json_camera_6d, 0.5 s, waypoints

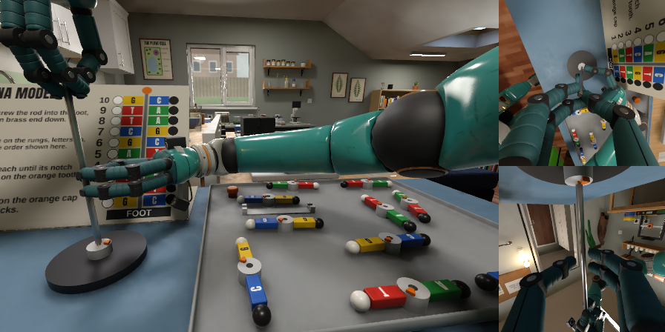R -209 16 293, -75 16 -64, 66 20 -72, 16, tips 0 -17 145, 12 17 147, -12 16 147. L -207 -95 257, -1 97 25, 15 -25 96, 0, tips 0 5 144, 12 -10 146, -12 0 143. Base. Head -24 15. Camera 218, 0 -97 -26
{"right": {"position": [-0.209, 0.016, 0.293], "rotation": [-0.009, 0.967, 0.255, 0.661, 0.197, -0.724], "gripper": 0.016, "thumb": [0.000, -0.017, 0.145], "index": [0.012, 0.017, 0.147], "middle": [-0.012, 0.016, 0.147]}, "left": {"position": [-0.207, -0.095, 0.257], "rotation": [-0.988, -0.051, 0.146, 0.154, -0.250, 0.956], "gripper": 0.000, "thumb": [0.000, 0.005, 0.144], "index": [0.012, -0.010, 0.146], "middle": [-0.012, 0.000, 0.143]}, "base": [0.000, 0.000, 0.000], "head": [-0.416, 0.262]}

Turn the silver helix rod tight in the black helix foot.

{"right": {"position": [-0.209, 0.017, 0.293], "rotation": [-0.009, 0.967, 0.255, 0.661, 0.197, -0.724], "gripper": 0.017, "thumb": [0.000, -0.017, 0.145], "index": [0.012, 0.017, 0.147], "middle": [-0.012, 0.017, 0.147]}, "left": {"position": [-0.211, -0.094, 0.250], "rotation": [-0.247, -0.253, 0.936, 0.969, -0.055, 0.241], "gripper": 0.000, "thumb": [0.000, -0.014, 0.132], "index": [0.012, 0.010, 0.136], "middle": [-0.012, 0.010, 0.137]}, "base": [0.000, 0.000, 0.000], "head": [-0.415, 0.262]}
